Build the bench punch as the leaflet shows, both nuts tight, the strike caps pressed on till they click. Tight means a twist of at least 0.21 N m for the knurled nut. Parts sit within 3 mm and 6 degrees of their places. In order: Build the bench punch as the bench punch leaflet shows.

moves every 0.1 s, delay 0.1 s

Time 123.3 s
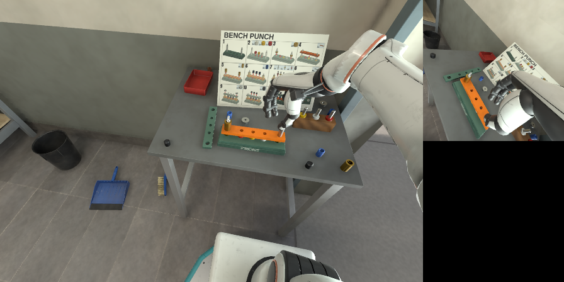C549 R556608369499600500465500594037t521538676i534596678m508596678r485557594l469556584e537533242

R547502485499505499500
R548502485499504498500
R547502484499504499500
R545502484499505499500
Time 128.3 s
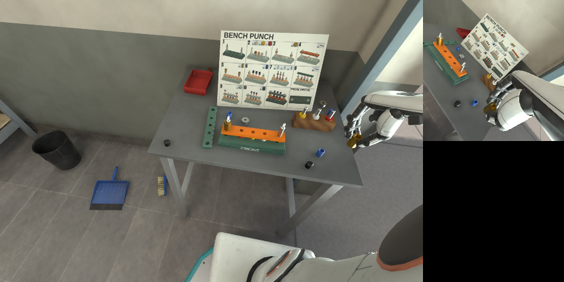C549 R604605355501600499480501598015t521547676i534583678m508583677r486560580l469559572e536531255

R459490519
R456497521
R455498521
R455498521
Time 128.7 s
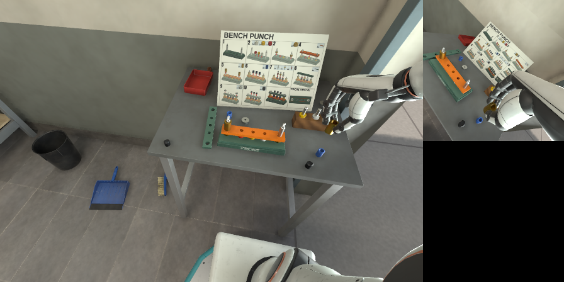C549 R588603363501600498480502598015t521547676i534583678m508583677r485561579l469559572e534532250

R455498522
R456500521
R457502519
R469511514
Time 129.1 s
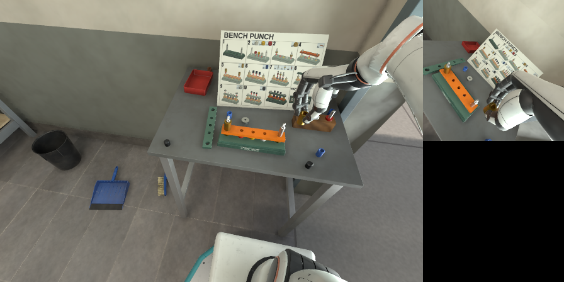C549 R568603372501600498480502598015t521547676i534583678m508583677r485561579l469559572e536532245

R483519508
R493520504
R498514501
R501507499
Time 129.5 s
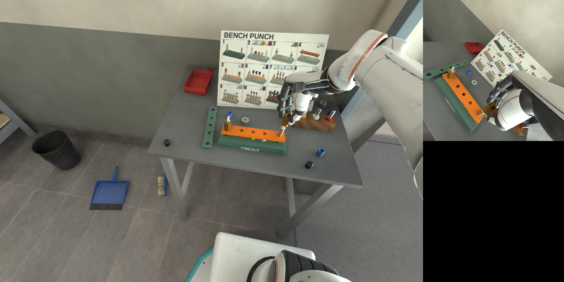C549 R561610375501600499480501598015t521547676i534583678m508583677r485561579l469559572e539532246

hold
hold
Rt500512497
hold
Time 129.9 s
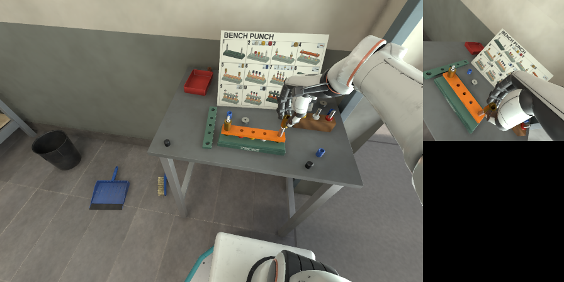C549 R561611375500600499480501598015t521547676i534583678m508583677r485561579l469559572e539532246

hold
R500500499500500502500
R499501499501500504500
R499502499
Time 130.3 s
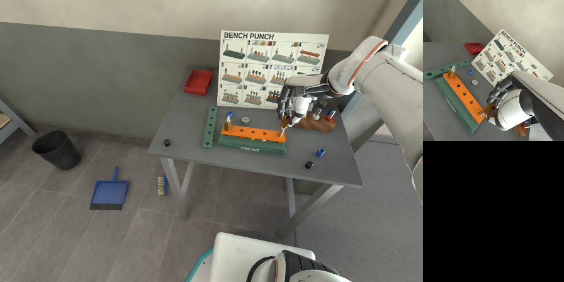C549 R561611375498600500480500598015t521547677i534583678m508583677r485561579l469559572e539532246

R500503499500500501500
R500503499
R500503499
R500503499
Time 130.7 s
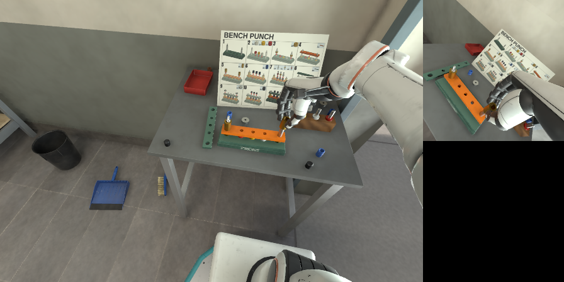C549 R560613374497600500480500598015t521547677i534583678m508583677r485561579l469559572e538532246

R501503500
R501502500
hold
hold
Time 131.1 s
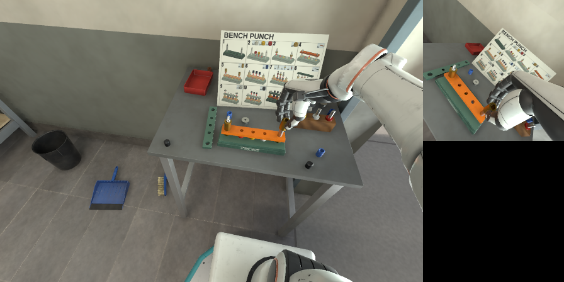C549 R561614374497600500480499598015t521547677i534583678m508583677r485561579l469559572e538532246

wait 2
R500503499
R500507499
R500511499
R500513499
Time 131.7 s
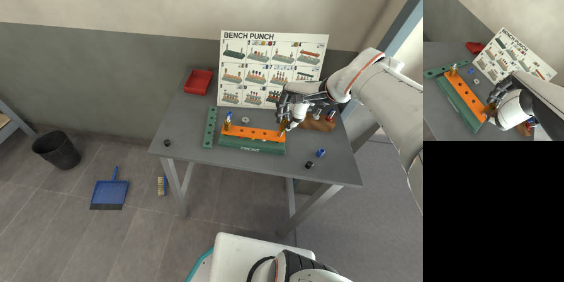C549 R561617374497600500480500598015t521547677i534583678m508583677r485561579l469559572e539532247

R500514499
R500513499
R500510499
R500507500
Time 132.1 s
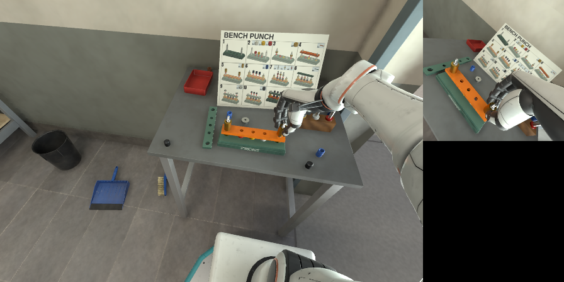C549 R560622374497600500480500598015t521547677i534583678m508584677r485561579l469559572e539532248

hold
hold
R500499499
hold
hold
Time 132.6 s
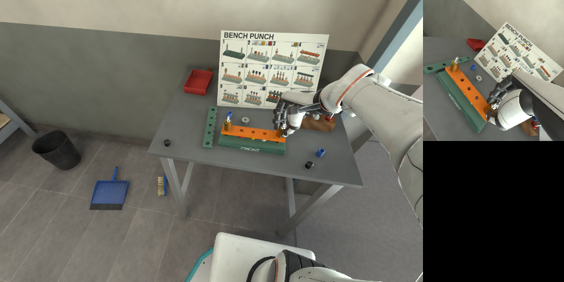C549 R560623374497600500480499598015t521547677i534583678m508583677r485561579l469559572e539532249

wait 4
R500500499t500506498i499496499m500497499
Rt501500500i500499500m500499500
Rt500499500i500501500m500501500
Rt500498500i500502500m500502500
Rt500498500i500502500m500502500
R500499499t500497500i500503500m500503500
Rt500494500i499509499m500508500r500497504l500498504
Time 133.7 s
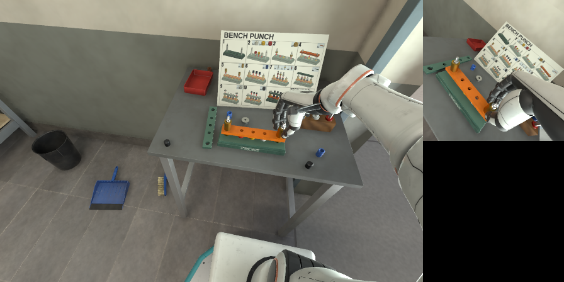C549 R560624374497600500480499598020t521545677i534586679m508586678r485561579l469559572e539532249

Rt500495500i499507500m501509500r501496505
Rt501497500i500505500m501505500r500497509l501497508
Rr500499505l501498506
Rm500499500r500500504l501500505
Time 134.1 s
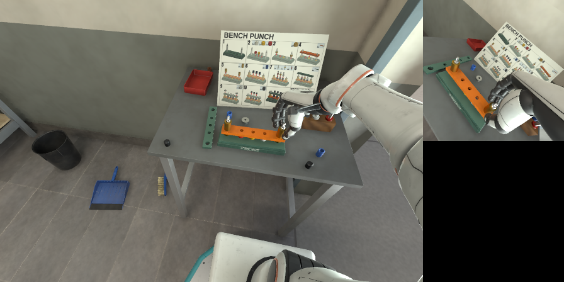C549 R560624374497600500480499598034t521539677i533594679m509595678r486557585l469557577e539532248

Rr500500503l501500502
Rr500500503l501500503
Rr500500503l500500502
Rr500500503l500500502
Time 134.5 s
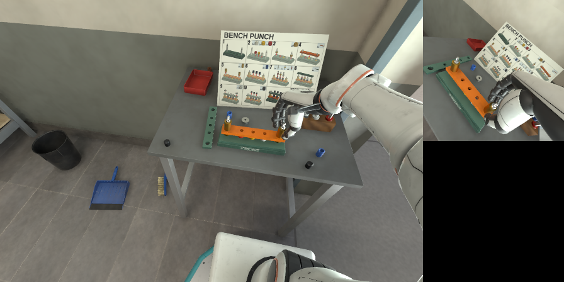C549 R560624374497600500480499598033t521539677i534594678m509594678r486557591l470556583e539532248

hold
hold
R500488499r500500501
R502475499500500499500
R510466497499500497500
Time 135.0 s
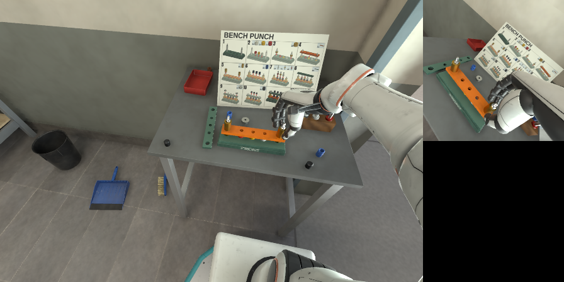C549 R560622374497600500480499598033t521539677i534594678m509594678r486557593l470556584e539532248

R521467494499500497500
R535480490
R546494486
R550502485
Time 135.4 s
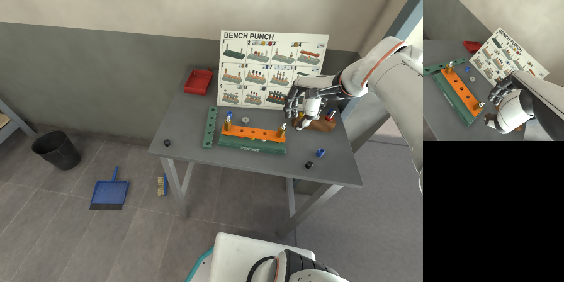C549 R569610372500600500480500598033t521539677i534594678m509594678r486557594l470556584e537532246

R549506485
R544518487
R537532489
R526543492
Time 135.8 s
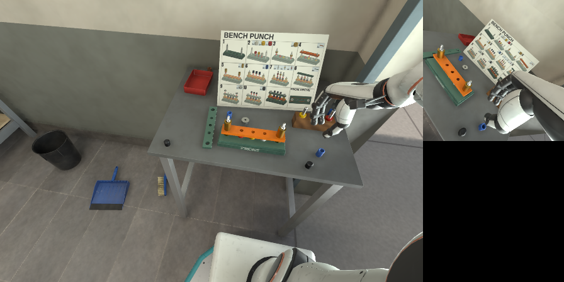C549 R591615365499600500480500598033t521539677i534594678m509594678r486557594l470556584e539531256

R518547494
R510543496
R504536498
R500525499
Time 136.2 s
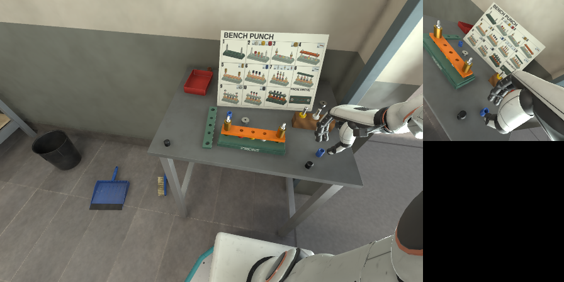C549 R598633364499600499480501598033t521539677i534594678m509594678r486557594l470556584e545530262

R499516499
R499507499
hold
hold
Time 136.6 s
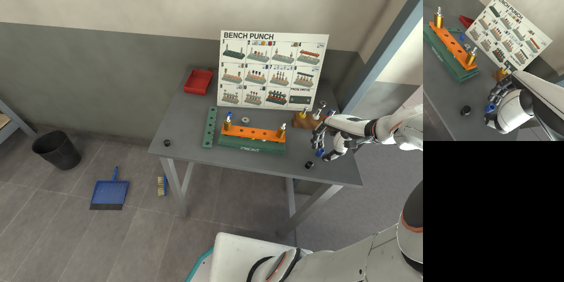C549 R598640363500600499480501598033t521539677i534594678m509594678r486557594l470556584e546530264

R500500500
hold
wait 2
R500499500t500505500i500493500m500495500
R501499501
